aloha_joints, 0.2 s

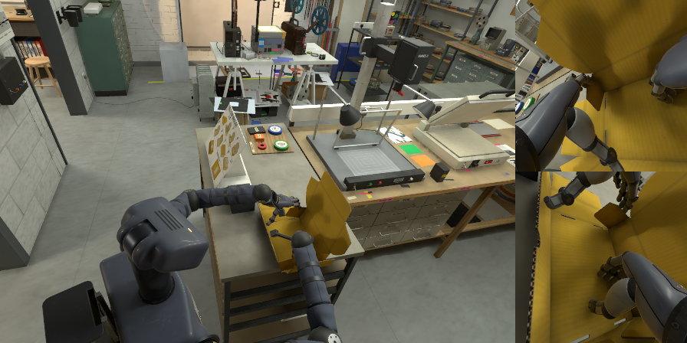R joints 70 12 -73 83 50 -67 32, 598 71 877, 1 0 -100, 81 59 1, 44, tips 15 17 124, 21 76 125, 4 76 125, -12 76 122, -28 79 110. L joints 58 40 -49 100 39 -81 43, 631 207 929, 8 -1 -100, -100 1 -8, 96, tips 17 36 107, 21 -130 107, 4 -131 107, -12 -131 105, -30 -123 86. Torso joints 631. Base. Camera 12 -384 1860, 47 62 -63, 83 -56 8
[1.020, 0.695, -0.852, 1.745, 0.687, -1.421, 0.751, 1.00, 0.017, 0.036, 0.107, 0.021, -0.130, 0.107, 0.004, -0.131, 0.107, -0.012, -0.131, 0.105, -0.030, -0.123, 0.086, 1.230, 0.213, -1.277, 1.443, 0.873, -1.171, 0.563, 0.46, 0.015, 0.017, 0.124, 0.021, 0.076, 0.125, 0.004, 0.076, 0.125, -0.012, 0.076, 0.122, -0.028, 0.079, 0.110, 0.631, 0.000, 0.000, 0.000]

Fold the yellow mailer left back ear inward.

[1.020, 0.677, -0.859, 1.748, 0.657, -1.462, 0.808, 1.00, 0.016, 0.036, 0.107, 0.021, -0.130, 0.107, 0.004, -0.130, 0.108, -0.012, -0.131, 0.105, -0.030, -0.125, 0.083, 1.222, 0.213, -1.281, 1.440, 0.868, -1.164, 0.565, 0.48, 0.016, 0.015, 0.124, 0.021, 0.077, 0.125, 0.004, 0.076, 0.125, -0.012, 0.076, 0.122, -0.028, 0.078, 0.110, 0.631, 0.000, 0.000, 0.000]
